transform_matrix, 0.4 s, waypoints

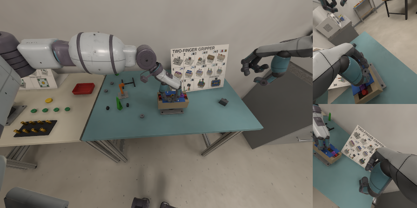R 614 -298 300, 0 0 -100, 90 43 0, 13, tips 24 34 133, 26 82 135, 9 54 93. L 604 15 131, 0 -1 -100, -14 99 -1, 21, tips 22 -37 153, 34 -78 155, 9 -77 155. Base. Head 11 51. Camera 202 14 561, 62 12 -77, 18 -98 0
right matrix: -0.430 0.903 0.004 0.614 0.903 0.430 -0.004 -0.298 -0.005 0.002 -1.000 0.300; gripper: 0.013; thumb: 0.024 0.034 0.133; index: 0.026 0.082 0.135; middle: 0.009 0.054 0.093
left matrix: -0.990 -0.144 0.000 0.604 -0.144 0.990 -0.014 0.015 0.002 -0.014 -1.000 0.131; gripper: 0.021; thumb: 0.022 -0.037 0.153; index: 0.034 -0.078 0.155; middle: 0.009 -0.077 0.155
base: 0.000 0.000 0.000
head: 0.185 0.885

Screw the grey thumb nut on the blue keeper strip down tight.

right gripper: 0.014; index: 0.025 0.082 0.135
left matrix: -0.914 0.405 -0.012 0.604 0.405 0.914 -0.015 0.014 0.005 -0.018 -1.000 0.130; gripper: 0.001; thumb: 0.024 -0.060 0.146; index: 0.032 -0.067 0.152; middle: 0.008 -0.066 0.150
